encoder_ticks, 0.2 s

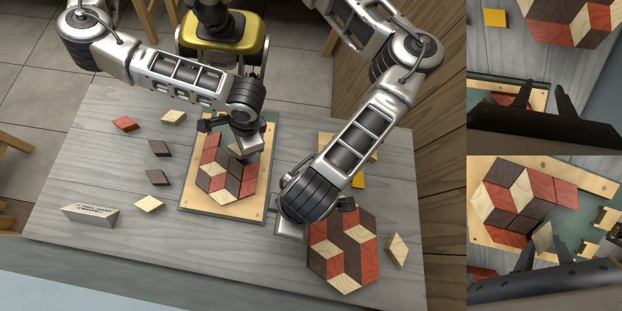R joints 94 -14 -99 71 -83 81 -36, 387 149 75, 0 1 -100, -87 -50 0, 37. L joints 90 41 -91 74 -90 89 -61, 539 262 92, 0 0 -100, 100 -7 0, 44. Torso joints 413. Base. Camera 621 176 641, -34 -8 -94, -17 98 -2
3117,1894,918,2854,1104,2973,1636,37,3068,2517,1018,2894,1025,3062,1358,44,413,0,0,2048

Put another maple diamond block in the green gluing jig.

3094,1893,900,2848,1089,2953,1634,0,3068,2517,1018,2895,1025,3062,1358,44,413,0,0,2048
